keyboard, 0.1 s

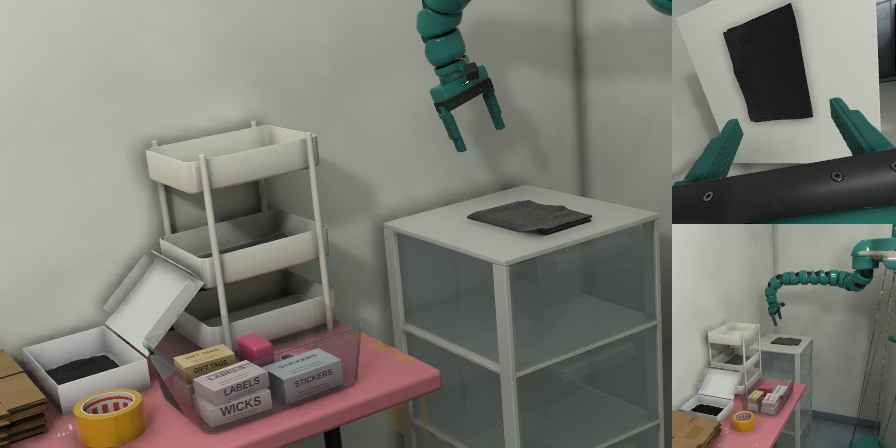R 238 391 1979, 30 95 0, -83 26 -50, 90. Camera 679, -3 26 96, 99 10 0

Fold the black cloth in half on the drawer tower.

> z20
